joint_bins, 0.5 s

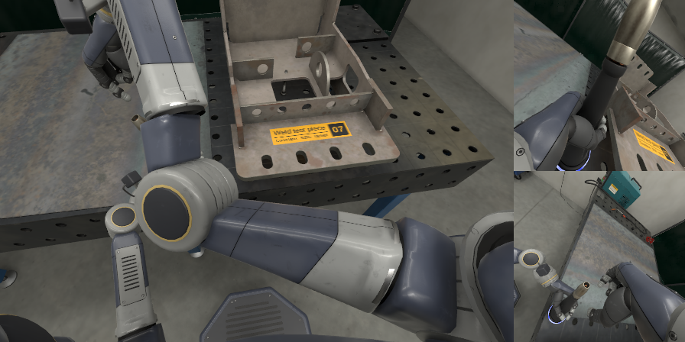R joints -57 89 41 57 -34 -110 -51, 486 151 365, 2 -19 -98, 29 94 -18, 27, tips 15 18 125, 15 77 125, 6 43 74, -10 40 66, -21 39 59. L joints 48 -8 -37 103 64 -47 12, 499 84 142, 33 -92 -22, -94 -34 1, 0, tips 16 -40 121, 21 -54 123, 5 -55 119, -12 -70 120, -27 -87 110. Torso joints 643. Head -9 56. Camera 102 -10 642, 55 -9 -83, -15 -99 0

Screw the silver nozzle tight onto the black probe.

123 128 121 104 124 136 129 73 128 128 128 128 128 128 128 128 128 128 128 128 128 128 128 128 128 128 128 128 128 129 0 128 128 128 128 128 128 128 128 128 128 128 128 128 128 128 128 128 128
